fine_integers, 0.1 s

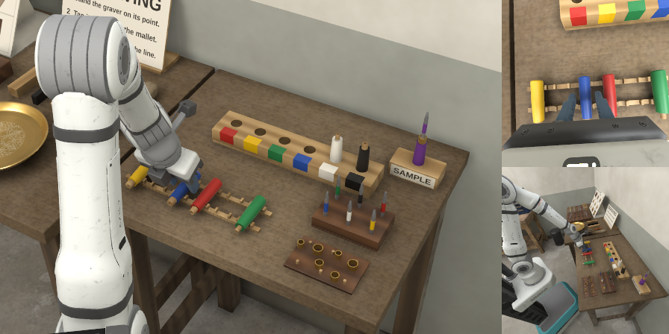R 492 -128 33, 32 -23 -92, -59 -80 0, 36. Base. Camera -566 -135 1039, 73 -8 -68, -12 -99 -1
49242,-12758,3336,28112,-9258,5771,3634,0,0,0

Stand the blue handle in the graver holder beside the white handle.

49250,-12757,2414,28114,-9255,5792,1234,0,0,-4
